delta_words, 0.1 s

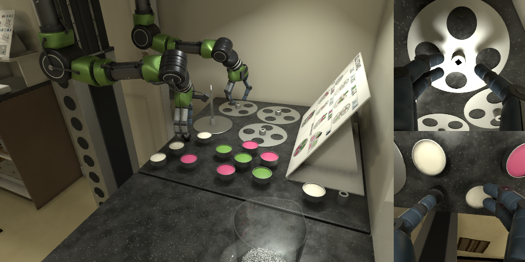R -66 408 782, -2 100 1, -23 0 -97, 66, tips 0 -42 145, 12 41 147, -12 41 147. L 152 447 1096, 0 100 -1, 94 0 33, 42, tips 0 30 146, 12 -29 147, -12 -29 147. Base. Camera 1353, -4 48 88, 100 7 0

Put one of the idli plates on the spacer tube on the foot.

R left 31 down 10 near 21 tipnear 1 ccw 5 tipright 1 open 2t500499500i500501500m500501500 L down 15 away 1 tipaway 0 close 1t500500500i500500500m500500500 B500500500
